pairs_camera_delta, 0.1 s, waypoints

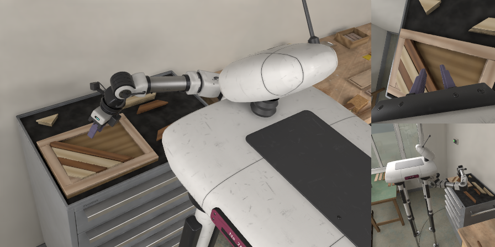R -299 25 1266, -50 62 60, 41 -45 80, 34. Base. Camera 978, 12 -74 -67

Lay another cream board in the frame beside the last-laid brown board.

position x=+19 y=-42 z=+35 rotation rx=-1.3 ry=+20.9 rz=+17.8 grip=+10 | base forward=+0 left=+0 turn_left=+0.0
